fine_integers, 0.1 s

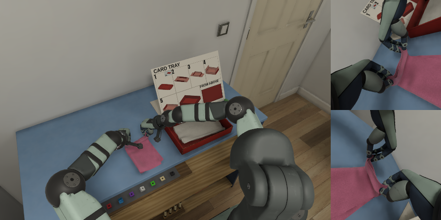R 629 -37 86, 8 5 -100, 85 52 9, 0, tips 14 38 102, 16 49 105, 3 47 105, -11 43 102. L 625 62 91, 8 -3 -100, -90 42 -9, 0, tips 13 -34 103, 20 -44 105, 3 -44 105, -11 -39 102. Base. Camera 8 190 911, 63 -33 -71, -46 -89 0
62873,-3748,8609,15156,26966,1220,0,1367,3778,10194,1641,4867,10535,329,4665,10456,-1056,4309,10227,62522,6229,9051,-16642,26039,-1107,0,1269,-3351,10307,1985,-4368,10495,345,-4382,10508,-1081,-3879,10225,0,0,0

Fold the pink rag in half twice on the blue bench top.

61897,-3905,8433,14976,26926,1440,0,1508,4979,9658,1644,3657,10042,353,4407,10318,-1057,4304,10229,61401,6032,8974,-16695,25910,-1352,0,1434,-4929,9615,1702,-3274,10000,393,-3948,10278,-1081,-3919,10226,-20,6,2
